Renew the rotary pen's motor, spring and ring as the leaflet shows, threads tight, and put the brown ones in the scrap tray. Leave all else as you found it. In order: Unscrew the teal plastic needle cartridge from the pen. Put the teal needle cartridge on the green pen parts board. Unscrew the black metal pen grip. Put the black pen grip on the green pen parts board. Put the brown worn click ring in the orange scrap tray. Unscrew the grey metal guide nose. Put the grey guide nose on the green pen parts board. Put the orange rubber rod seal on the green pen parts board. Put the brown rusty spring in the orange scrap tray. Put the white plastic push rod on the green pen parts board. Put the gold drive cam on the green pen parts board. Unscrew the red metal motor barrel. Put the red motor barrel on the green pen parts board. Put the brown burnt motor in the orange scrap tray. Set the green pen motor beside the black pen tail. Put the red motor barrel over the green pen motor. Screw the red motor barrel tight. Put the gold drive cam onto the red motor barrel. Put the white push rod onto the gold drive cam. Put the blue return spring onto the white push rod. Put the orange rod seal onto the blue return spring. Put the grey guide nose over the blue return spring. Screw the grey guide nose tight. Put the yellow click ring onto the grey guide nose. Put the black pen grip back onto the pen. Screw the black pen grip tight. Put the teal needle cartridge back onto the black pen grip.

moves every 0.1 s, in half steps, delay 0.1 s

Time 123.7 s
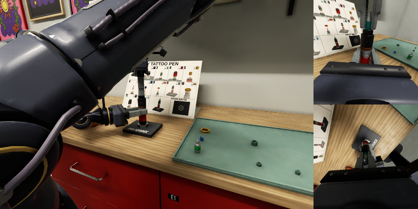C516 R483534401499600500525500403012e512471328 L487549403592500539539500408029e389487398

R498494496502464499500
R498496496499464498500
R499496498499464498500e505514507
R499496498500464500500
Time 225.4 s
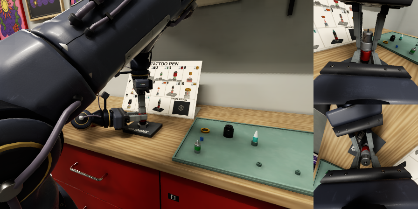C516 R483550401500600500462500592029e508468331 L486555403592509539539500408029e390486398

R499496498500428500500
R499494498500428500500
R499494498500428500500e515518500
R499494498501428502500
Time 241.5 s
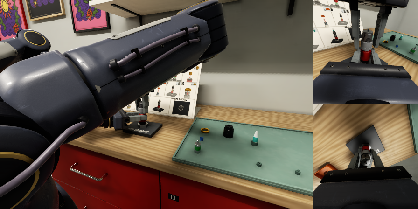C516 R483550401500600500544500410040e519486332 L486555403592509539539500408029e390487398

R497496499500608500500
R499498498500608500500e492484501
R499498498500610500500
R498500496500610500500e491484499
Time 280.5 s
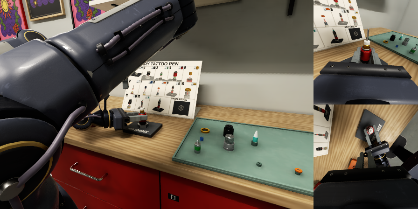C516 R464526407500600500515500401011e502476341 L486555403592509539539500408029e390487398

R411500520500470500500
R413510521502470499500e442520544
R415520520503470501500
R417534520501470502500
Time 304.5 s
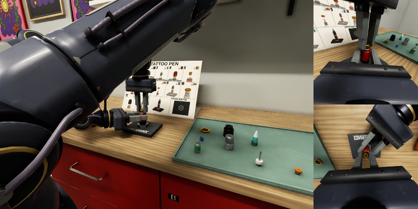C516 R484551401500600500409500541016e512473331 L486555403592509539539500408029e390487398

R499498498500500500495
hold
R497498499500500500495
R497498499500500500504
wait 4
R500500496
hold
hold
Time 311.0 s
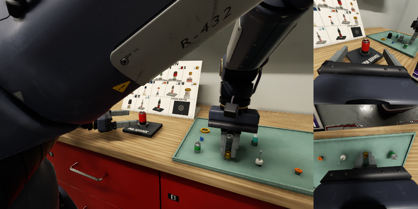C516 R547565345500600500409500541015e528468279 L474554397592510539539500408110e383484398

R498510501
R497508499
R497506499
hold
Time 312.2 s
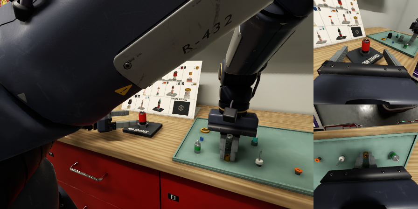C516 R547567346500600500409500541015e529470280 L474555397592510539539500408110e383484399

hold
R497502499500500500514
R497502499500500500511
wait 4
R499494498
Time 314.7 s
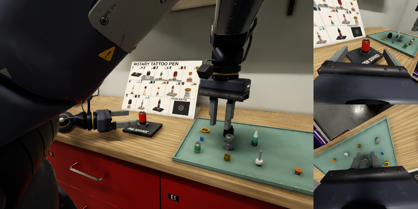C516 R539542353500600500435500576029e519456282 L474555397592510539539500408110e383484399

R432460559500540500500
R427468559500540500500
R427474559500538500500e495502550
R427480559500538500500
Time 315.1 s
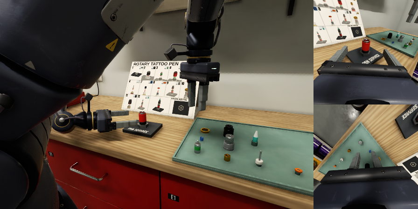C516 R524534366500600500460500591034e516455292 L474555397592510539539500408110e383484399

R425488560500540500500
R425490560500540500504
R428494561500538500500
R428500561503538501506e489516566
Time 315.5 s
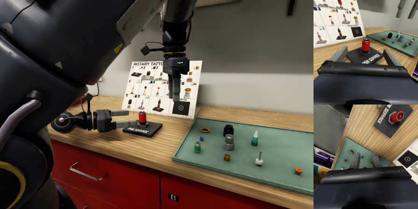C516 R509532379500600499487501599034e513456305 L474555397592510539539500408110e383484399

R428508561503540501500
R430514560500540500507
R432524559500538500500
R437534551502538499500
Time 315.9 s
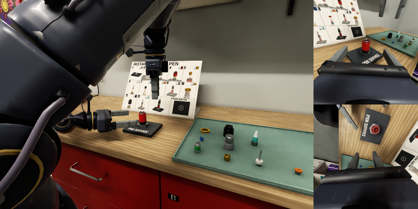C516 R494534392500600499517501599041e508459319 L474555397592510539539500408110e383484399

R449542539502540499500e481524553
R463542526502538499503
R478538516502538499500
R490530507500538500500
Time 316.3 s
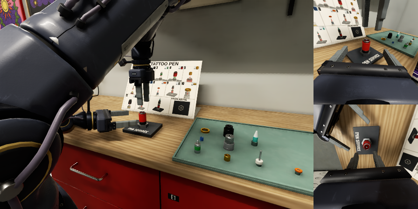C516 R484543400500600500544500590044e505463328 L474555397592510539539500408110e383484399

R496524502501530502500 L499498498
R498520501501522502500
R499526498502520499500
R499534498502520499500
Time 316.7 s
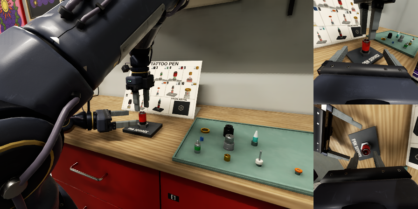C516 R483549401499600500562501578044e504464330 L474555397592510539539500408110e383484399

R499536498500520500500
R500534500500520500500e504518514
R500528500500520500500
R500520500500518500500
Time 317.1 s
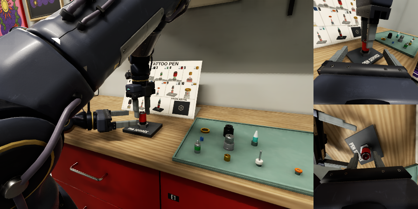C516 R483557401500600500573500568044e504467333 L474555398592510539539500408110e383484399

R497510499500510500500
hold
R499498498
hold
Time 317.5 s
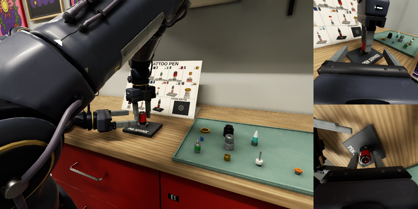C516 R483559401500600500578500563044e504467333 L474555397592510539539500408110e383484399

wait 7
R498498496
R498498494
hold
hold
R499498498500500500460
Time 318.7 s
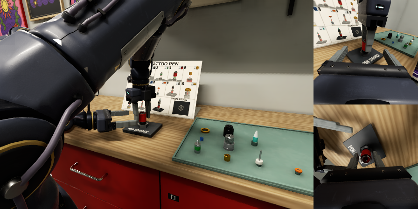C516 R483559401500600500578500563044e504467333 L474555397592510539539500408110e383484399

R499498498500500500460
R499498498500500500460
R499500498500500500462
hold
hold
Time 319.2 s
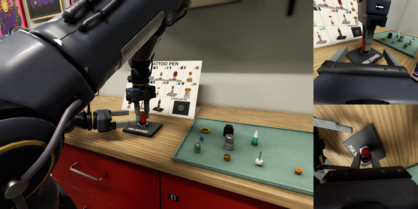C516 R483559401500600500578500563029e504467333 L474555397592510539539500408110e383484399

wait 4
R499500498500494500500
R499500498500486500500
R498500496500478500500
R498500496500472500500
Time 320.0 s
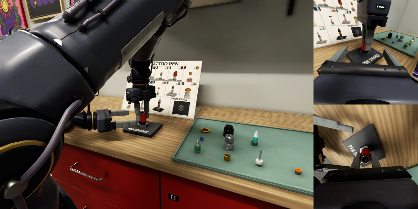C516 R483559401500600500573500568029e504467333 L474555397592510539539500408110e383484399

R498500496500468500500
R498500496500468500500
R500500496500474500500
R500500496500480500500
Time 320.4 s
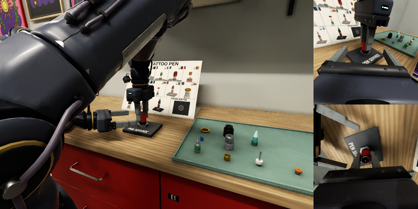C516 R483558401500600500558500582029e505468333 L473555398592510539539500408110e383484399

R500500496500488500500
hold
hold
R500500496499482498500e508512503
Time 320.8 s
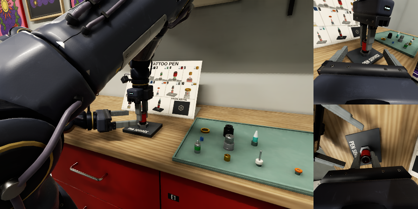C516 R483558401500600501553500585029e505468332 L473555398592510539539500408110e383484399

R500500496499466498500
R500500496498448501500
R500500496498436501500
R500500496500428500500
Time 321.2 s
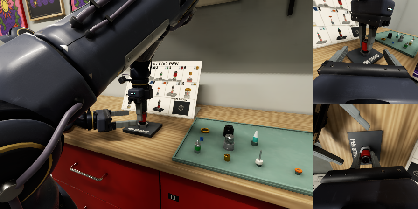C516 R483558401500600500527500596029e507470332 L473555398592510539539500408110e383484398

R500500496500428500500e516518502
R500500496500428500500
R501502497500432500500
R501502497499444498500
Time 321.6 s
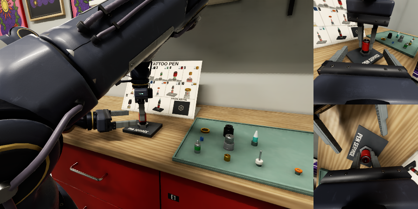C516 R483558401500600501475499597029e510473332 L474555397592510539539500408110e383484399

R501502497499460498500
R501502497500478500500
Re505512502
hold
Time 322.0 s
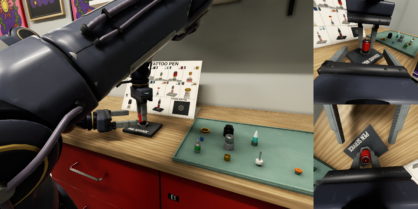C516 R483558401500600500451499587029e511474332 L473555397592510539539500408110e383484399

hold
R501500497500486500500
R501500497500470500500
R501500497500460500500
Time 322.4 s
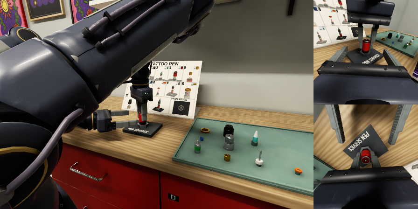C516 R483558401500600500445499583029e512475332 L474555397592510539539500408110e383484398

R501500497499456498500
R501500497499438498500e510518504
R499500498500422500500
R499500498500414500500
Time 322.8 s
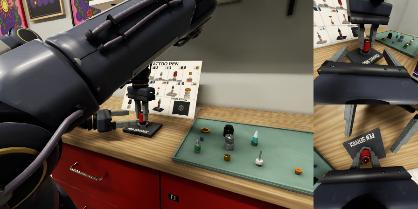C516 R483558401500600500416500555029e514477332 L473555397592510539539500408110e383484399

R499500498500412500500e510522502
R499500498500412500500
R499500498500412500500
R497500499500414500500e510522504
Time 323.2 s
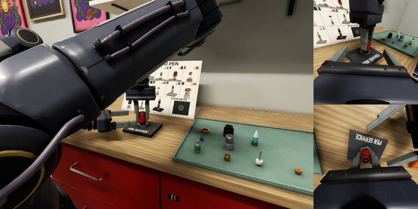C516 R483558401500600500400500494029e516480332 L474555397592510539539500408110e383484398

R497500499500412500500
R497500497500412500500
R497500497500412500500e508520503
R497500497498410501500
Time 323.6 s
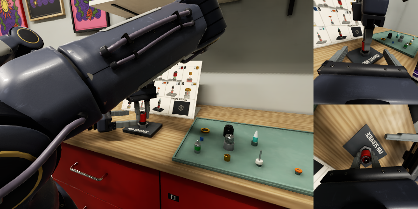C516 R484558401500600501424501435029e518484332 L474555397592510539539500408110e383484398

R497500499498412501500
R495500498498412501500e507522506
R495500498500412500500
R494500496500412500500
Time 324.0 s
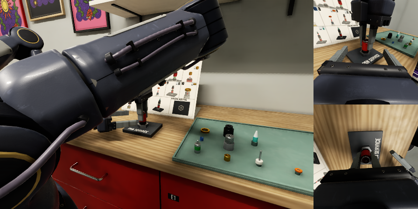C516 R484558401501600500480500402029e519488332 L474554397592510539539500408110e383484399

R494500496498414501500e506520504
R494500496498410501500
R495500493498412501500
R495500493498412501500e505520502
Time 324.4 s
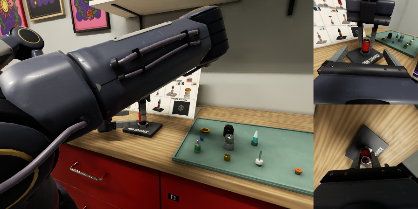C516 R483558401501600501543500410029e520490332 L474555398592510539539500408110e383484399

R495500493496412502500
R495500493496412502500
R495500493498410501500e503518503
R497500493498412501500
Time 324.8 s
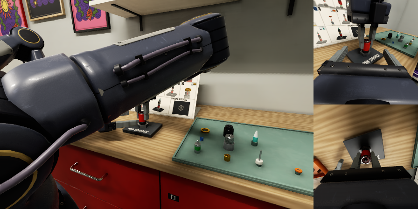C516 R483558401501600501589500454029e521493332 L474555398592510539539500408110e383484399

R498500494496416502500
R498500494496430502500e500516504
R498500494496448502500
R498500494498474501500
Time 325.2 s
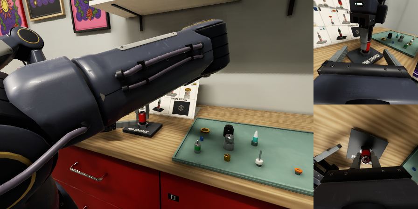C516 R483558401500600501600500509029e522496333 L473555398592510539539500408110e383484398

hold
hold
R500500494497500499515
R500500494497500499513
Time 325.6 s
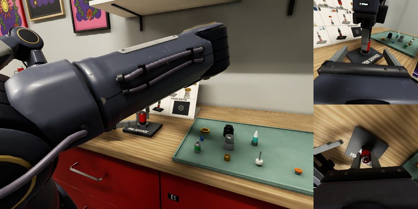C516 R483558401500600501599500516029e522496333 L474555397592510539539500408110e383484398

hold
R498500496
R499500498500504500500
R499500498500516500500
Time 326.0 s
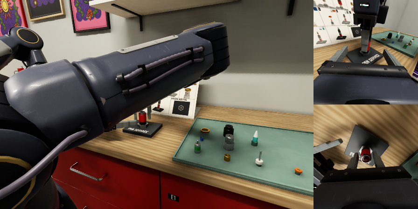C516 R483559401500600500599500515042e522496333 L474555397592510539539500408110e383484398

R499498498500530500500
R497498499500544500500e499500503
R497498499500554500500
R499500498500576500500
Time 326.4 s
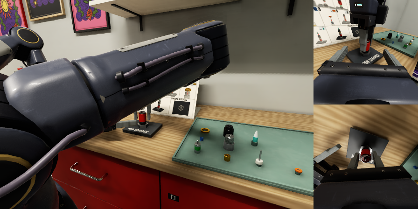C516 R483559401500600500599500486042e522495333 L474555397592510539539500408110e383484399

R500498500500598500500e496488500
R499498498500606500500
R499498498500610500500e496488500
R497498499500606500500
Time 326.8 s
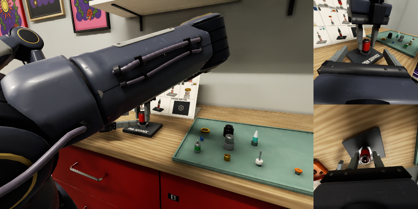C516 R483559401500600500562500421042e521492332 L474555397592510539539500408110e383484399

R497498499500608500500e494488502
R497498499500608500500
R499498498500610500500
R499498498500610500500e492484501
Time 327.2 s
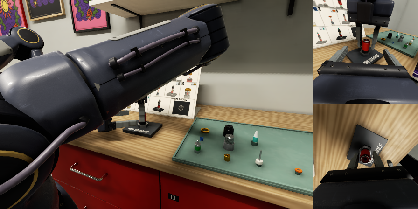C516 R483559401500600500487500401042e519488332 L474555397592510539539500408110e383484399

R497498499500610500500
R499498498500608500500e490486502
R500498500500610500500
R499500498500608500500e490486502
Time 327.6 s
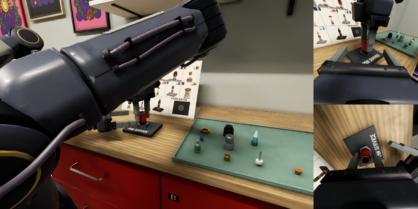C516 R483559401500600500419500441042e517484332 L474555397592510539539500408110e383484398

R499498498500608500500
R498498496500608500500
R499498498500608500500e488482503
R497498499500606500500
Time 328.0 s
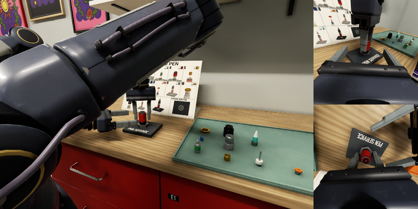C516 R483559401500600500401500516042e515479332 L474554397592510539539500408110e383484398

R499498498500610500500e488486503
R499498498500608500500
R499498498500610500500
R499498498500608500500e486482502
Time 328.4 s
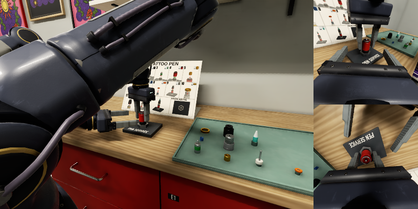C516 R483559401500600500444500583042e512475332 L474555397592510539539500408110e383484398

R499498498500608500500
R502498499500610500500
R500498500500610500500e482482503
R499498498502608499500
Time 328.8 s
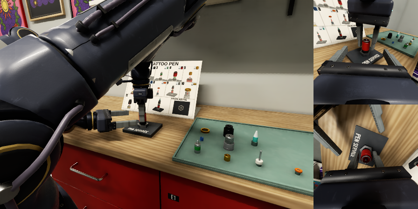C516 R484559401500600499521501598042e508471332 L474555397592510539539500408110e383484399

R498498496502602499500
R497498497500584500500e486488502
R497498499500564500500
R499498498500534500500
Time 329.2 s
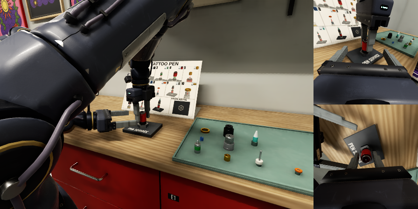C516 R483559401500600500574500567042e505467333 L474555398592510539539500408110e383484399

hold
hold
R499500498500498500460
R499500498500500500460
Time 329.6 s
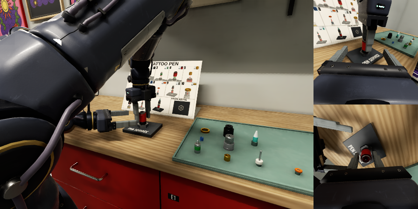C516 R483559401500600500578500563042e504467333 L474555397592510539539500408110e383484399

R499498498500500500460
hold
hold
R497498499500500500471
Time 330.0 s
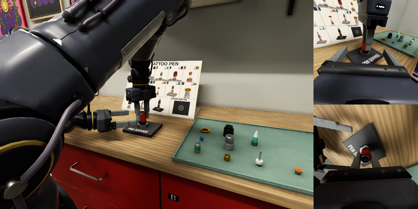C516 R484558401500600500578500563029e504467332 L474555397592510539539500408110e383484399

hold
hold
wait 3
R499498498500484500500
R499498498500468500500
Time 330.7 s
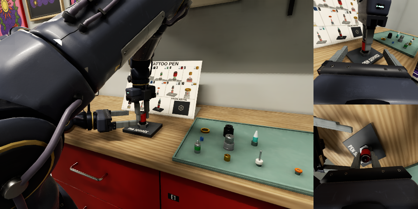C516 R484558401500600500575500566029e504467333 L474555397592510539539500408110e383484399

R498498496500460500500
R497498497500454500500e515514500
R497498497501438502500
R497498497499420503500
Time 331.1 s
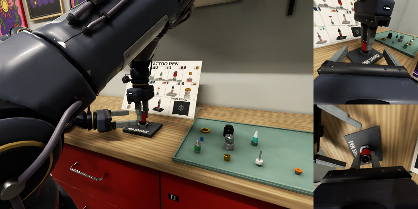C516 R484558401500600500547499588029e507469332 L474555397592510539539500408110e383484399

R497498497498410501500
R497498497498410501500e518522501
R497498497498412501500
R496498495499412503500
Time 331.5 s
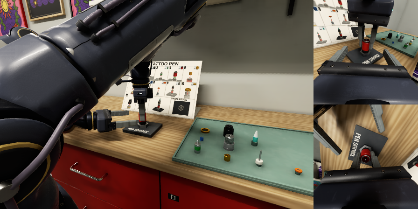C516 R484558401501600500483500599029e510472332 L474555398592510539539500408110e383484399

R496498495499410503500e517524499
R496498495498408501500
R496498495498410501500
R496498495498412501500e514524503
